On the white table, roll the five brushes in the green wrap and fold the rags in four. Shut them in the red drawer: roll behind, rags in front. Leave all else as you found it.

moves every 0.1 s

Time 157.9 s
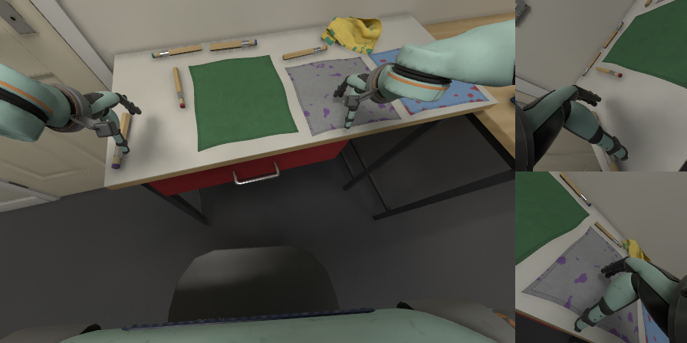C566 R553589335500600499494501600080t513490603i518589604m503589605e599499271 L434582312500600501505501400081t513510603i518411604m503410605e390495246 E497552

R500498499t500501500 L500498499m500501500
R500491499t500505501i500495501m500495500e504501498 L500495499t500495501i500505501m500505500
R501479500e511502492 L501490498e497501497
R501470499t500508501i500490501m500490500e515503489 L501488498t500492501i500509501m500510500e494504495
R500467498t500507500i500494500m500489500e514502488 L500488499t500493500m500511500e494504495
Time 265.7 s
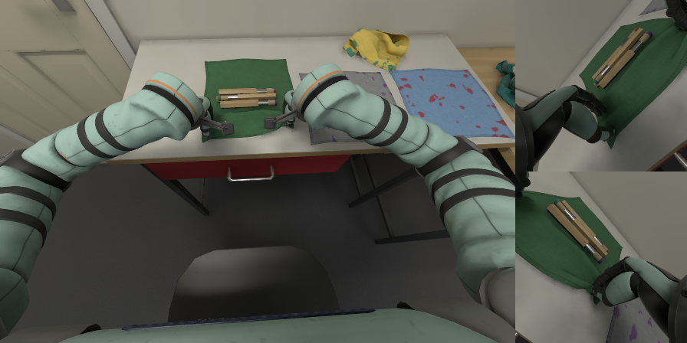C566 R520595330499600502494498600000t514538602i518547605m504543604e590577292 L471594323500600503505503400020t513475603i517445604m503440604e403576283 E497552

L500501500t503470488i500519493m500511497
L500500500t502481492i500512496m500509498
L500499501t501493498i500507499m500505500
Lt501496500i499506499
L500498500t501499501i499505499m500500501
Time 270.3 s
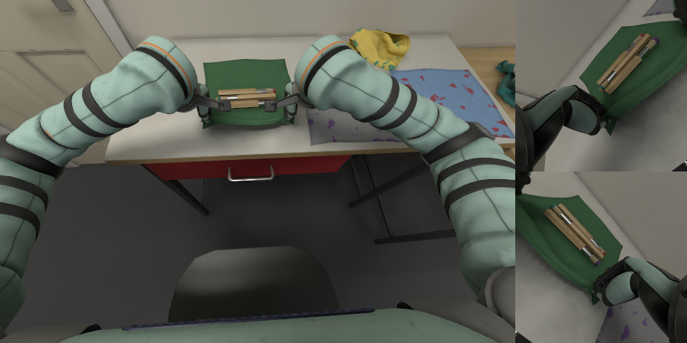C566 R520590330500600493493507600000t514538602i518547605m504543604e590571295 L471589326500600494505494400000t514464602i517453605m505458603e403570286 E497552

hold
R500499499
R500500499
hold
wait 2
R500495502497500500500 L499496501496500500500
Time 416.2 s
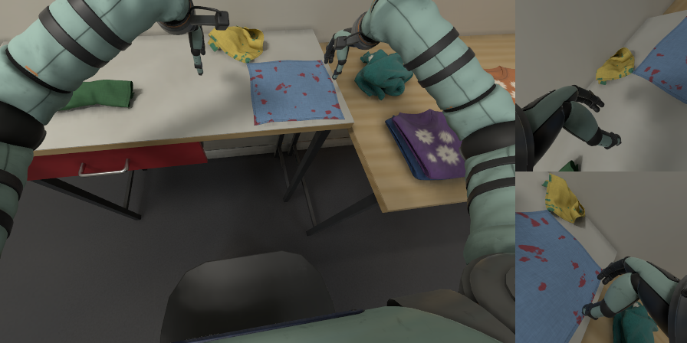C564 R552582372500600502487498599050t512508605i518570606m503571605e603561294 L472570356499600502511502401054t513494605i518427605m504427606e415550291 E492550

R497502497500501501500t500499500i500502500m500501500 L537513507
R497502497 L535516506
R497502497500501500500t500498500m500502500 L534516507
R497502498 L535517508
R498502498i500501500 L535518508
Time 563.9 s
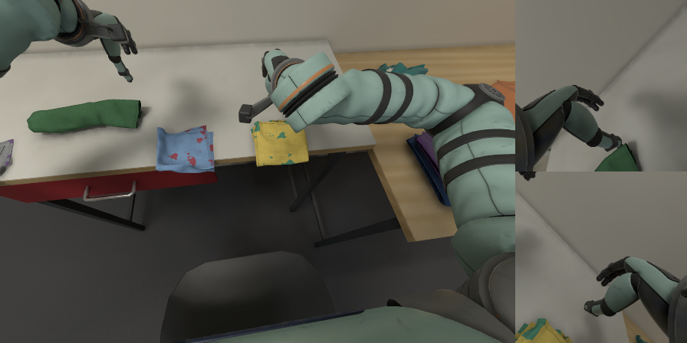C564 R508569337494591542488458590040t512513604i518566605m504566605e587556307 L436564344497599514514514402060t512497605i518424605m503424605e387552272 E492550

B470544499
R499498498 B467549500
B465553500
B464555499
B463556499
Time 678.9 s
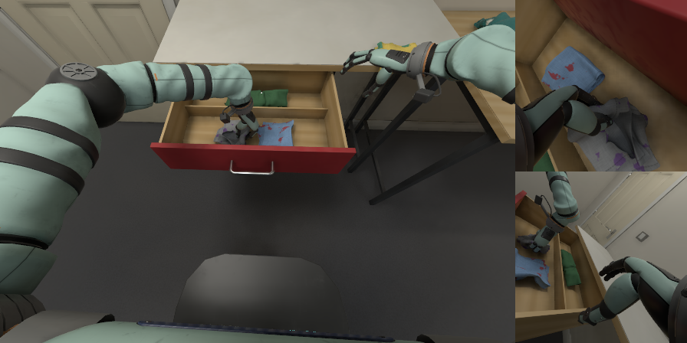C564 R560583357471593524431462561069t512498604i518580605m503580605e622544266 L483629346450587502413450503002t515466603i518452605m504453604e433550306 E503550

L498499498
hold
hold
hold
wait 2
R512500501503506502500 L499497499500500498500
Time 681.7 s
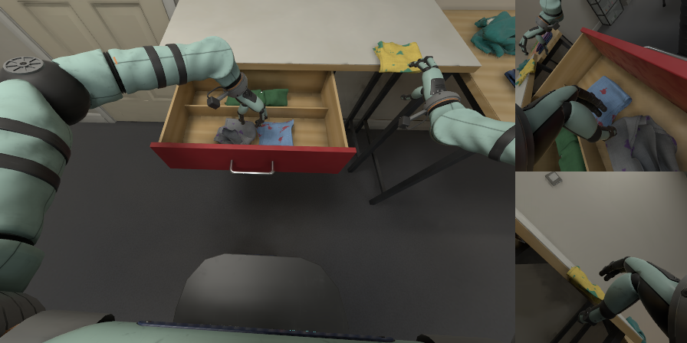C564 R606593369503564577503423564070t512498604i518580605m503580605e626549258 L492612346484599501401483504030t513482605i518440605m503439605e422547305 E503550

hold
R498497499
hold
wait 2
R501503514
R504507528
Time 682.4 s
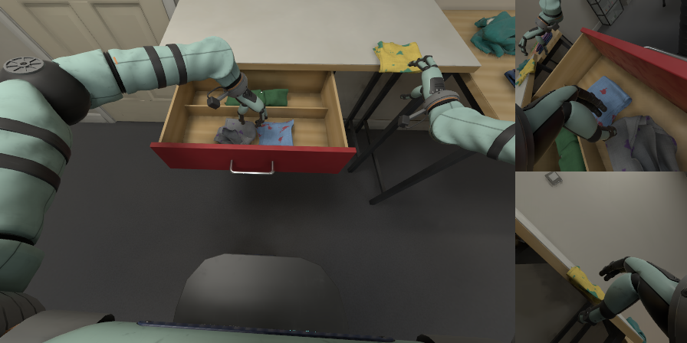C564 R607594371503564577503423564070t512498604i518580605m503580605e625550260 L492612346484599501401483504030t513482605i518440605m503439605e422547305 E503550

R505508533
R505506532
R502503528
R499500524
R498498522
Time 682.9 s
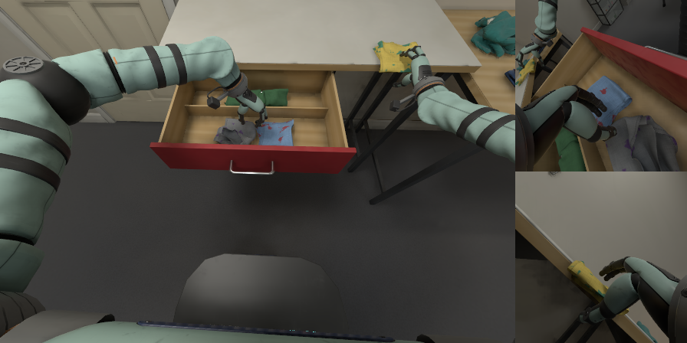C564 R609597388502564577503423564070t512498604i518580605m503580605e616559271 L492612346484599501401483504030t513482605i518440605m503439605e422547304 E503550

R499498520t500504500i500496500m500497500
R499496511i500497500m500499500
R499494500t500509501i500494501m500497500
R499493495t500505500i500495500m500496500
R499494495t500508500i500492500m500492500
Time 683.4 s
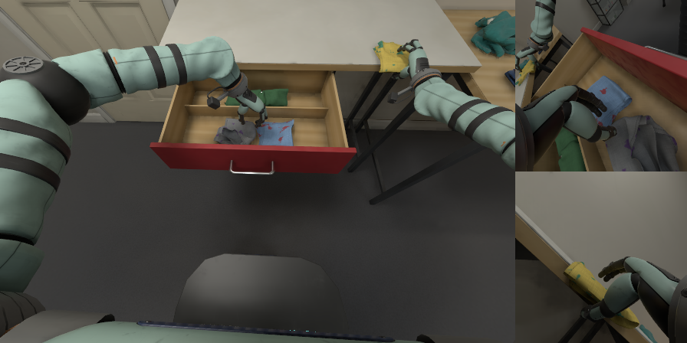C564 R609596393503564577503423564058t513505605i518575606m503577605e612560275 L492612346484599501401484504030t513482605i518440605m503439605e422547304 E503550

R499495496t500504500i500491500m500488500
R498495496t500506500i500494500m500488500
R498495496t500510500i500495500m500489500
R499495495t500511500i500493500m500494500
R499495495t500510500i500490500m500495500
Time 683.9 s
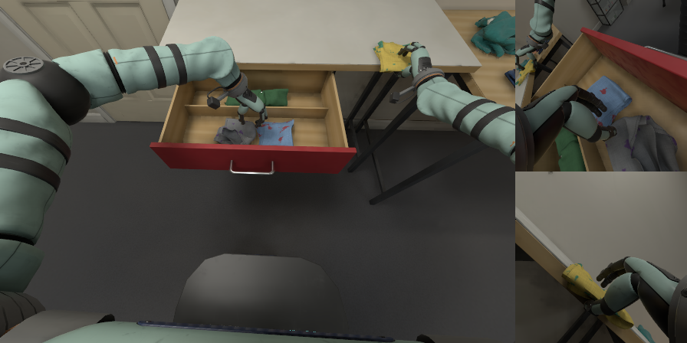C564 R609595391503564577503423564035t513516605i518564605m503562605e614559273 L492612346484599501401484504030t513482605i518440605m503439605e422547304 E503550

R499496495t500510500i500493500m500493500
R499496495t500509500i500494500m500495500
R499496495t500505500i500494500m500493500
R499496496t500504500m500495500
R499497497t500504500i500494500m500495500
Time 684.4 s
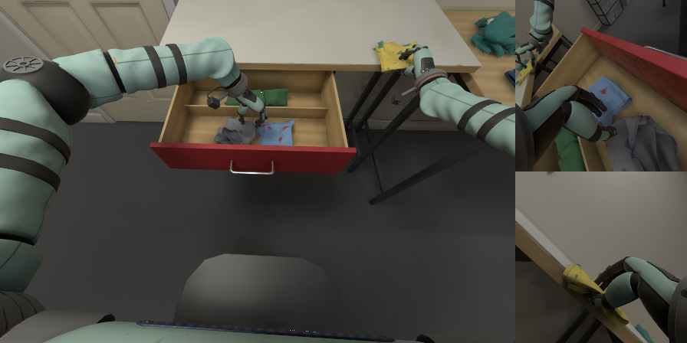C564 R609594390503564577503423564015t513526605i518554606m503553605e616558272 L492612346484599501401484504030t513482605i518440605m503439605e422547304 E503550

R499497497t500505500i500494500m500495500
Rt500505500i500494500m500495500
R498497498t500505500i500494500m500495500
Rt500506500i500493500m500494500
Rt500506500i500493499m500494500
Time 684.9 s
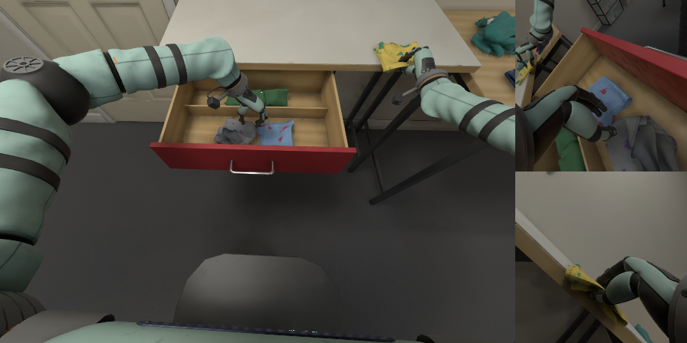C564 R609594389503564577503423564002t513532605i518546606m503546606e616557272 L492612346484599501401483504030t513482605i518440605m503439605e422547304 E503550

Rt500507499i500493498m500494499
Rt500506499i500493498m500493499
Rt500510497i499494498m500496498
Rt501516495i498490497m501494497
Rt502523491i497486494m501492495
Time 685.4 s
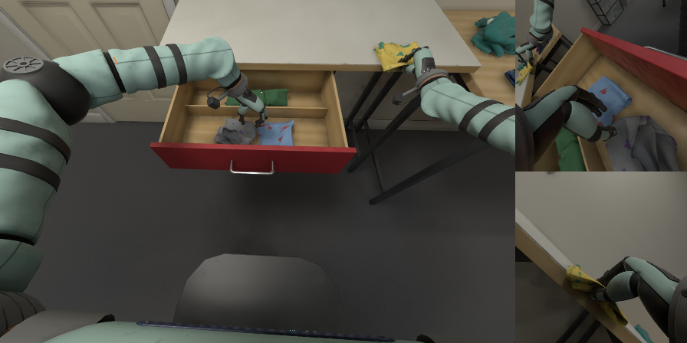C564 R609594389503564577503423564000t513532606i518544606m503544607e616557272 L492612346484599501401484504030t513482605i518440605m503439605e422547305 E503550

Rt502524491i498486494
Ri500485494
hold
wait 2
R500484498499499500500
R500470497498498500500
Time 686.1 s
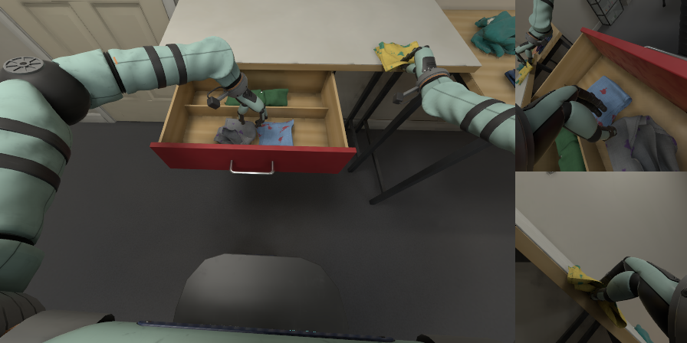C564 R609592389502565576502424565000t511532606i514544606m502544606e617556271 L492612346484599501401483504030t513482605i518440605m503439605e422547304 E503550

R500465497498498500500
R498466496498497500500
R495466491496493499500
R491465486495488499500
R490465483494486500500
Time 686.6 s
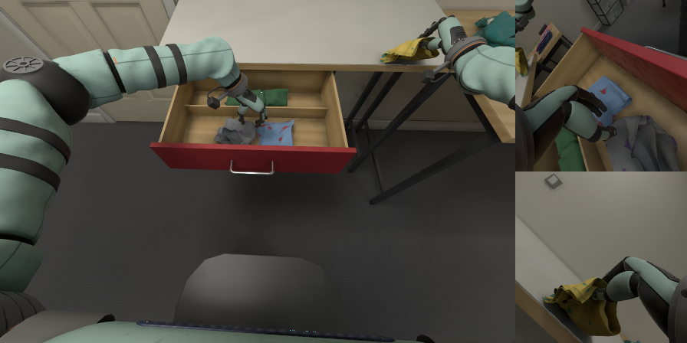C564 R607574386494569572494428569000t511532606i514544606m502544606e621543266 L492612346484599501401484504030t513482605i518440605m503439605e422547304 E503550

R490466483494486500500
R485477485494486498500
R481490487494485497500
R480495488494485497500
R480496488494486497500
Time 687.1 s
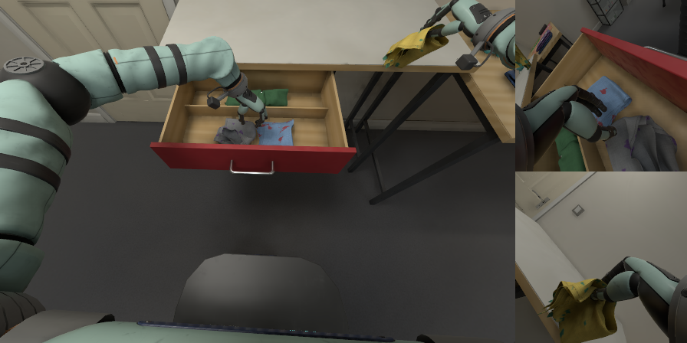C564 R599566378480578560473437573000t511532606i514544606m502544606e624542261 L492612346484599501401484504030t513482605i518440605m503439605e422547305 E503550

R479496487494486497500
R478495487494485497500
R478495488494485497500
R478495489494486497500
R478495489493486497500
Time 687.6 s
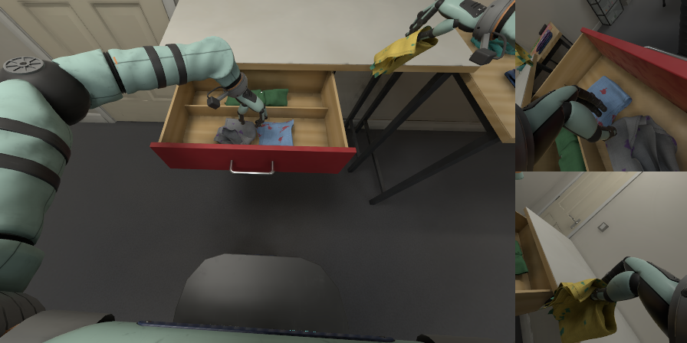C564 R587565371471585544450447569000t511532606i514544606m502544606e623543263 L492612346484599501401483504030t513482605i518440605m503439605e422547305 E503550

R478495488493486497500
R478498488494487495500
R477502489496487492500
R475503489496487491500
R475503490496487491500
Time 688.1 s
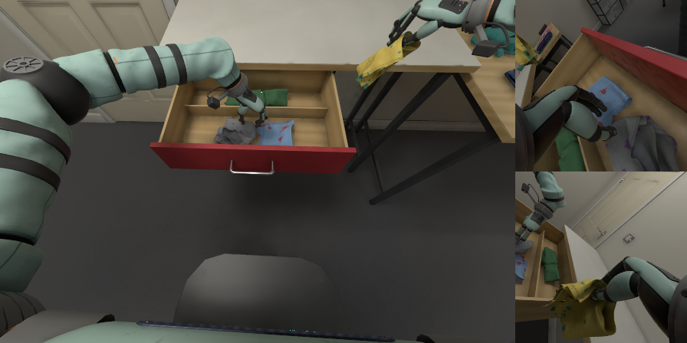C564 R574566365472592527429461558000t511532606i514544606m502544606e620541269 L492612346483599501401483504030t513482605i518440605m503439605e422547305 E503550

R475503490496488491500
R476502489496488491500
R476502488495487492500e487494516
R477502488495487492500
R477502488496488491500
